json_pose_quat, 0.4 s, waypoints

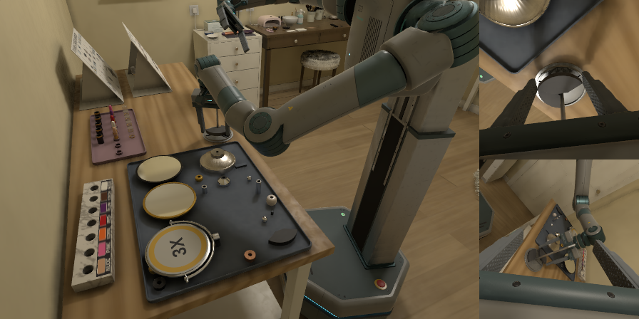R 454 -404 308, -10 94 -34, 61 32 72, 128. L 562 -141 44, -6 -19 -98, 96 -28 0, 83. Base. Camera 583 848 614, -9 -81 -58, -99 11 0
{"right": {"position": [0.454, -0.404, 0.308], "rotation": [0.225, -0.239, -0.781, -0.531], "gripper": 0.128}, "left": {"position": [0.562, -0.141, 0.044], "rotation": [0.060, 0.795, 0.598, -0.081], "gripper": 0.083}, "base": [0.000, 0.000, 0.000]}

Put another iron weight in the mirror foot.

{"left": {"position": [0.561, -0.144, 0.034], "rotation": [0.063, 0.794, 0.598, -0.082], "gripper": 0.073}}
